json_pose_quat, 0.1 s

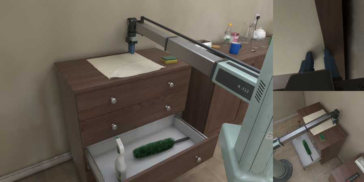R 862 798 913, 0 0 -100, 71 71 0, 25. Camera -583 432 1355, 86 19 -47, 23 -97 3
{"arm": {"position": [0.862, 0.798, 0.913], "rotation": [0.001, -0.384, -0.923, -0.002], "gripper": 0.025}}

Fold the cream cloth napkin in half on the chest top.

{"arm": {"position": [0.860, 0.797, 0.911], "rotation": [0.002, -0.384, -0.923, 0.000], "gripper": 0.015}}
